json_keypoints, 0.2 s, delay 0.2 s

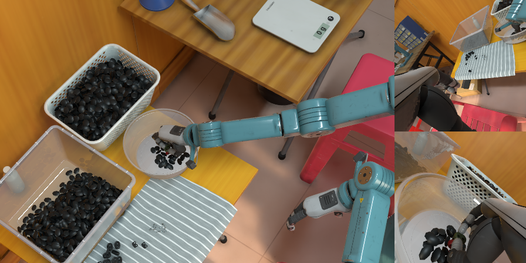R 787 -416 38, 20 -6 -98, 70 -69 18, 5, tips 18 32 107, 18 60 108, 7 44 65. L 471 -33 276, 0 0 -100, -100 0 0, 96, tips 15 12 123, 21 -106 124, 4 -106 125. Camera 806 519 1743, -6 -50 -87, -98 18 -3
{"right": {"points": [763.7, -409.8, 155.4, 778.6, -408.0, 35.7, 795.9, -424.9, 40.2], "thumb": [17.9, 32.4, 106.5], "index": [18.4, 59.8, 108.1], "middle": [6.6, 44.2, 64.9]}, "left": {"points": [470.9, -33.4, 395.5, 413.1, -33.5, 275.4, 529.1, -33.3, 275.6], "thumb": [15.2, 12.0, 123.1], "index": [21.2, -105.7, 124.2], "middle": [4.1, -106.2, 125.3]}}

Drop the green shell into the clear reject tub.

{"right": {"points": [761.4, -409.3, 196.6, 773.2, -404.7, 76.3, 795.7, -426.2, 81.8], "thumb": [17.3, 26.1, 106.4], "index": [18.0, 66.5, 108.1], "middle": [6.6, 43.7, 66.9]}}
